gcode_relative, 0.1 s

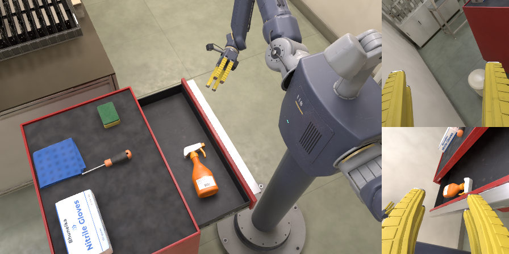R 212 -398 1023, 72 68 -12, 18 -35 -92, 65. L 257 581 1205, 89 -24 -39, -41 -80 -43, 110. Camera 630 376 2095, -20 -49 -85, -93 36 1

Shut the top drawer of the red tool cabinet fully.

T1 G91 G1 X-2.8 Y-7.1 Z-15.1 A2.5 B2.4 C-4.6 S64.5
T2 G91 G1 X-0.1 Y0.0 Z0.0
